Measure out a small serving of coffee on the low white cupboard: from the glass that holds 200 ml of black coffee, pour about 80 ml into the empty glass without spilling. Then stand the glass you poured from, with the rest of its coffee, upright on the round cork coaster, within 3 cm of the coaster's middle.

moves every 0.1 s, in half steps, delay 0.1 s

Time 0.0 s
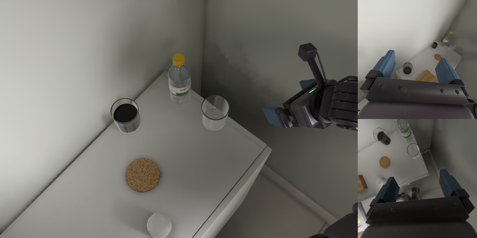C565 R550677339463581546581504558094e640685309 L385645227498528596600501501094e399688117

hold
R498506504501500502500
R492516510501500506500
R482534521503500512500
R472554534503500517500
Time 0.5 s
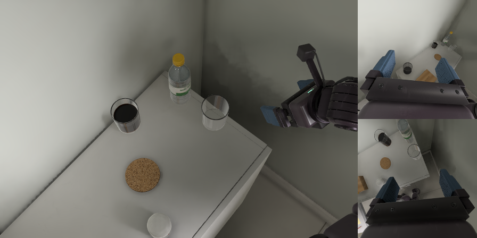C565 R548681341460579547581507558094e641687308 L385645227498528596600501501094e399688117

R460570546505500523500
R453582553506500529500
R444586554506500532500
R440584552506502532500
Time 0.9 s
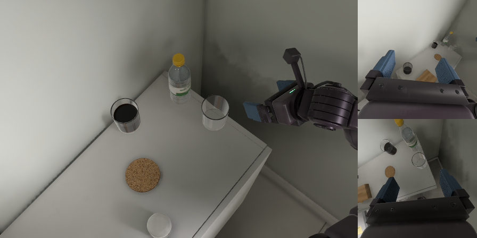C565 R539696351446569549579520559094e641696306 L385645227498528596600501501094e399688117

R432580550507502531500
R425576547509504530500
R414566540508508528500e454556548
R404556532509510525500e436566559
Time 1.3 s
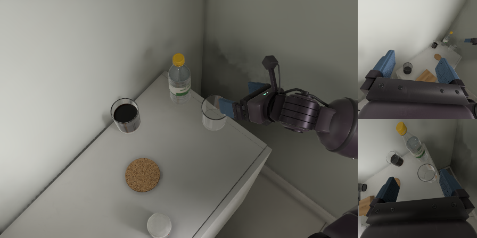C565 R524711360435554554575533557094e635705312 L385645227498528596600501501094e399688117

R399538516509512518500e425542573
R403520499508514509500e422518579
R408508489507514503500e413508580
R417502484508512497500e410508575
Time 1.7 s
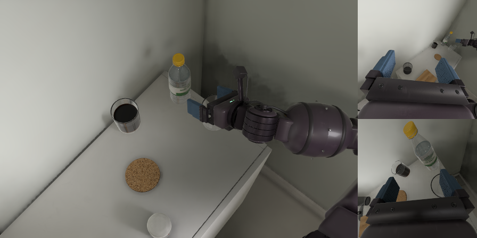C565 R504717361436546562577536552094e619711327 L385645227498528596600501501094e399688117

R423502482508510495500e408506567
R428504479509510492500e402520559
R424508477512508490500e387558542
R420518474513506487500e374586525
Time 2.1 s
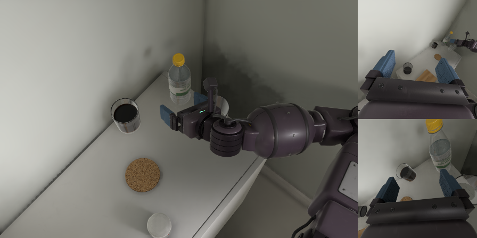C565 R489717357444544570583528549094e598717339 L385645227498528596600501501094e399688117

R411532478515504483500e373580516
R409546479521502480500e382560511
R414558483523498481500
R427564489523496483500
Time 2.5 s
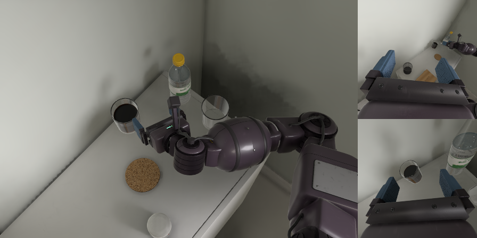C565 R471726352450541577586511550094e574731341 L385646227498528596600501501094e399688117

R446554496519494488500
R466540498514496492500
R483522499
R493510500502498499500
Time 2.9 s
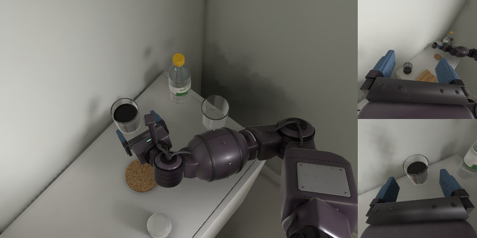C565 R462734352451536579585500552094e567735340 L385645227498528596600501501094e399688117

hold
hold
hold
R499512506
R493526511
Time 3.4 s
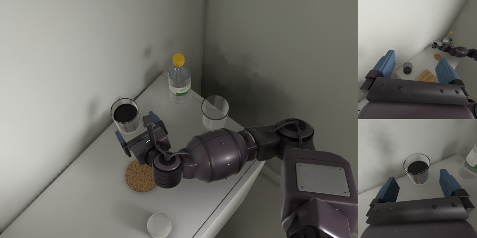C565 R462735352450536579585500553094e567735340 L385646227498528596600501501094e399688117

R486544523
R478554533
R473558540
R473550543
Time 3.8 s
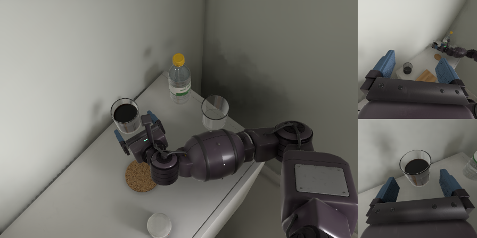C565 R458744357450536579585500553094e566738338 L385646227498528596600501501094e399688117

R475536539
R480524532
R488514522
R494508513
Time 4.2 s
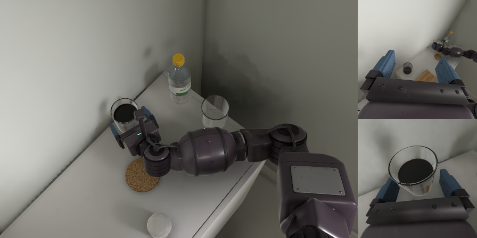C565 R453750365450536579585500553094e563738338 L385645227498528596600501501094e399688117

hold
R498500501
hold
R500500500500500500460
R500500500500500500460
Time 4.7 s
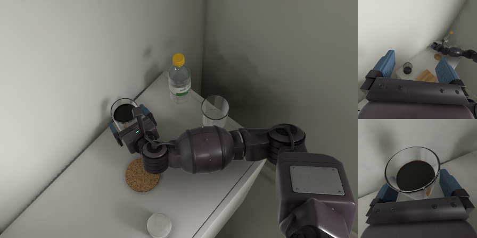C565 R453751366450536579585500553094e563738338 L385646227498528596600501501094e399688117

R500500500500500500460
R500500500500500500460
R501500502500500500490
R500500500500500500490
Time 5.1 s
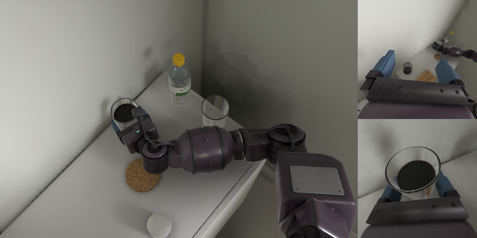C565 R453751366450536579585500553075e563738338 L385645227498528596600501501094e399688117

R500500500500500500490
hold
hold
hold
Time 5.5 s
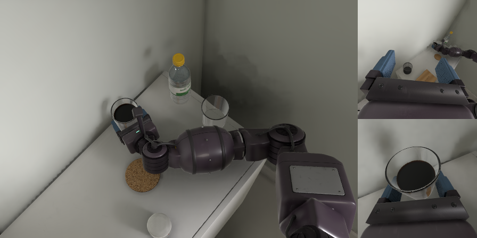C565 R453751366450536579585500553075e563738338 L385645227498528596600501501094e399688117

hold
R503492501
R506482499
R521468496
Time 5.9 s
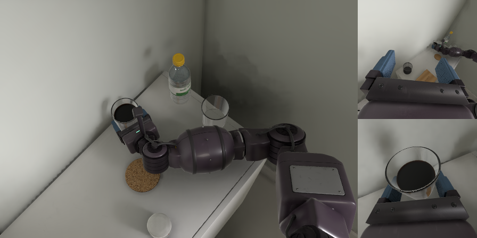C565 R453751366450536579585500553075e563738338 L385646227498528596600501501094e399688117

R537460491500502500500
R560460486501506502500
R575462484499510503500
R587468481499512506500
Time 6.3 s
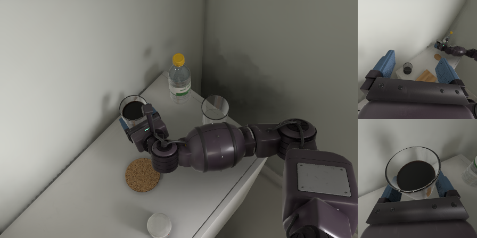C565 R464743363453536580586501550075e572734340 L385646227498528596600501501094e399688117

R590470479497514507500
R595476478496516509500
R593480479493518511500
R592482478491520515500e572492476
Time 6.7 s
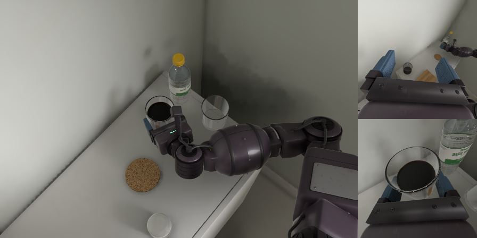C565 R483738359459537584591508541075e587729338 L385645227498528596600501501094e399688117

R586484479489520516500
R567488482490516518500
R543490490490514518500
R516494495492510517500
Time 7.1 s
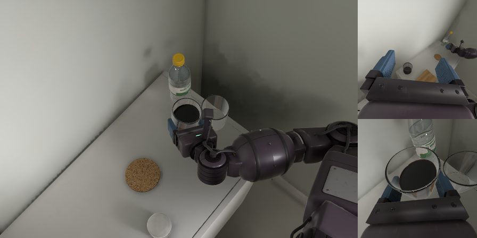C565 R497736356464539585593522529075e598728333 L385645227498528596600501501094e399688117

R499496498492506514500
R491496501495502510500
R491496501497500507500
hold
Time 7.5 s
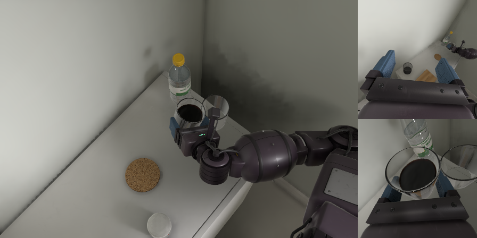C565 R496735356464540584592530525075e598731332 L385645227498528596600501501094e399688117

hold
hold
hold
hold
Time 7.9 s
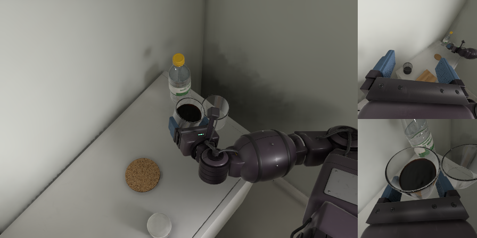C565 R496735356463540584592530526075e598731332 L385645227498528596600501501094e399688117

hold
hold
hold
hold
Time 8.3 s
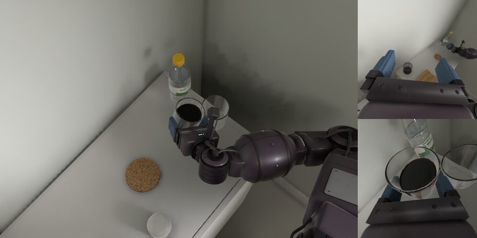C565 R496735356463540584592530526075e598731332 L385646227498528596600501501094e399688117

hold
hold
hold
R502492499499500506500
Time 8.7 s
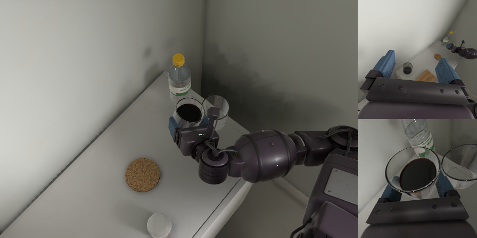C565 R496735356463540584592530526075e598731332 L385646227498528596600501501094e399688117

R504486500496500512500
R508476502490500518500
R512470504488500522500
R516468507486500527500
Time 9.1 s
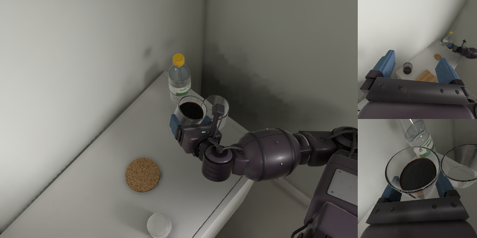C565 R497732356459541581588542523075e601730331 L385645227498528596600501501094e399688117

R517470508485500533500
R517476508483500537500
R516482507481500538500e531524459
R510492505481500538500
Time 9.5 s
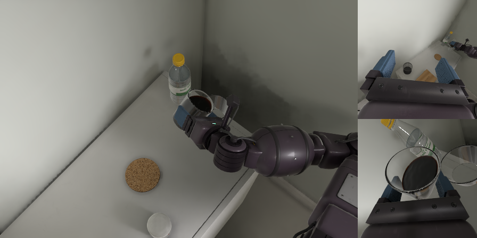C565 R501727358449540576575564517075e608732325 L385646227498528596600501501094e399688117

R504498502483500537500
R499502498485502533500
R497504495485502528500
R495502496489500524500
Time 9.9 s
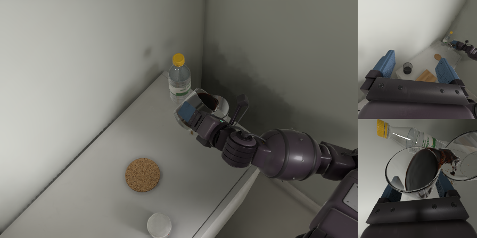C565 R501727358441536572558581507075e610740317 L385646227498528596600501501094e399688117

R496500498492500517500
R499498498494500513500
R502496499496500509500
R503498501502500496500
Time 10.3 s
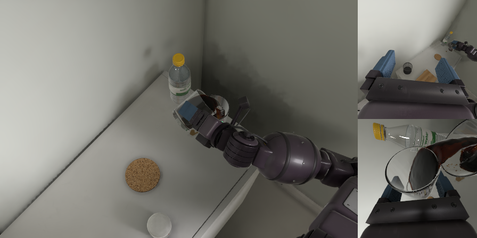C565 R500727358437534570550587503075e610743314 L385646227498528596600501501094e399688117

R503498501510500482500
R504494502515500472500
R507492503518500465500
R507488503520500464500e495456541
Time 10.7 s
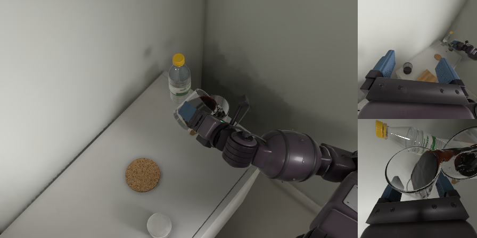C565 R501727358443537573564576510075e610736320 L385646227498528596600501501094e399688117

R503490501520500464500e488460541
R493498497518500465500e479466542
R486508492518500465500
R481520488518500465500
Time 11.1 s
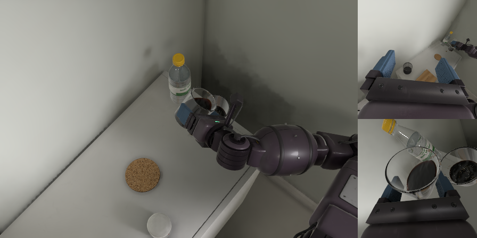C565 R500727358453540579581556519075e606729328 L385646227498528596600501501094e399688117

R481528488518500468500
R482534490514500473500
R484532493511500476500
R490526495508498483500
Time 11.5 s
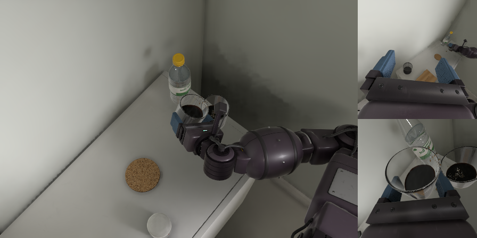C565 R497733356462540583590536524075e599729332 L385646227498528596600501501094e399688117

R495516496505498490500
R498508497502500496500
R499500498
hold
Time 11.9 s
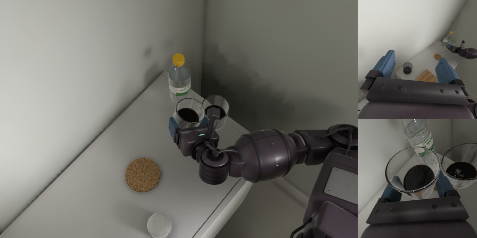C565 R496736356463540584592531525075e598730333 L385646227498528596600501501094e399688117

hold
R500498500502500499500
hold
hold
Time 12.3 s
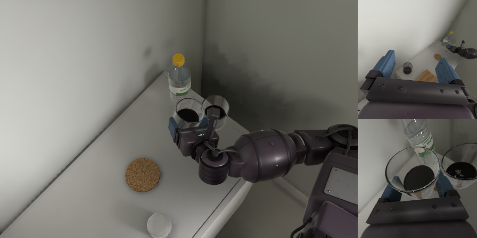C565 R496736356464540584592530525075e597730333 L385646227498528596600501501094e399688117

R497498499502500499500
R491498501504498495500
R481498500507494489500
R473498495511490484500
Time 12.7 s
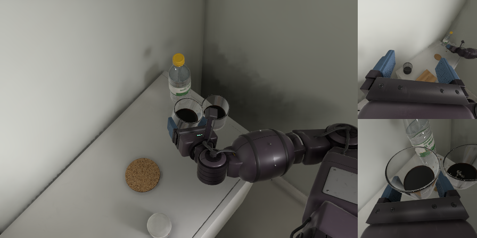C565 R494736356464539585593526528075e595730334 L385646227498528596600501501094e399688117

R465498486513482483500
R459498481514476484500
R458498474513470487500
R460500471511468488500
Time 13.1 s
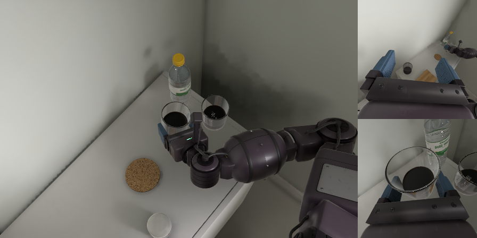C565 R487736353457536583590514541075e592728337 L385646227498528596600501501094e399688117

R462500465510466489500
R463502464506464491500
R464502461506464494500
R467502459504464495500
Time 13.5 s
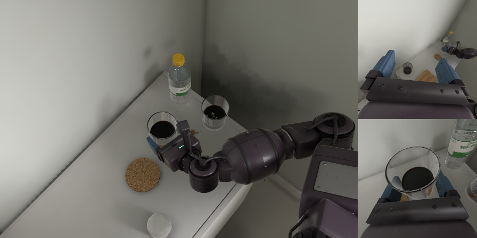C565 R479736345439535571576504564075e590724340 L385646227498528596600501501094e399688117

R468502456504464495500
R468504456502462496500
R468504456502462499500
R468506456500464500500
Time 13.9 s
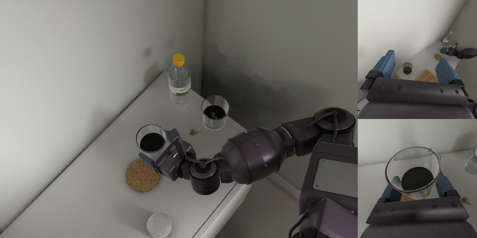C565 R472737336423535554557500582075e589721341 L385646227498528596600501501094e399688117

R469510454500464500500
R469514451500464500500
R471522454500468500500
R476530461500476500500
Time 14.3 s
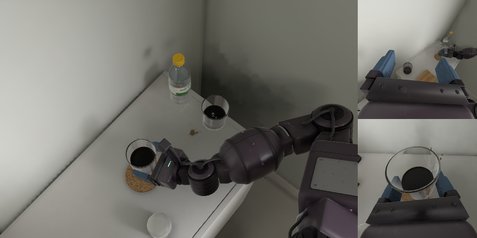C565 R466740327413535534536500593075e587720342 L385646227498528596600501501094e399688117

R485536476
R496534490500496500500
R502530499
R502520499
